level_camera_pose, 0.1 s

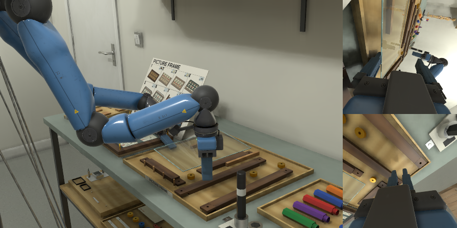R 73 535 1055, 0 100 0, -2 0 -100, 17. L -19 551 1410, 51 36 -78, 19 -93 -30, 94. Base. Camera 1470, -2 31 95, 100 5 0
R518634514500600500498500400017 L495638603551536422519407470094 B500500500

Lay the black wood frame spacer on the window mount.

L495638602
